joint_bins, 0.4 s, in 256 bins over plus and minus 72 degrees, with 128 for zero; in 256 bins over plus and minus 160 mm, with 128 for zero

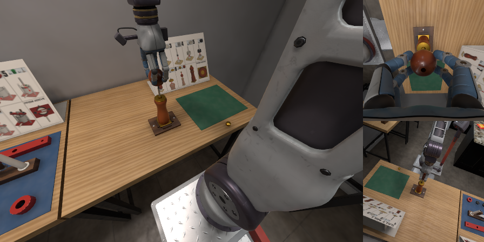R joints -6 -1 113 0 68 6, 695 40 262, -1 0 -100, 100 0 -1, 39, tips 19 -28 146, 18 28 146, -18 27 146, -18 -27 146. Torso joints 355. Camera 299 153 483, 57 -31 -76, -48 -88 0

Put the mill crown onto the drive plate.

128 128 129 128 126 128 50 128 128 128 128 128 128 128 128 128 128 128 128 128
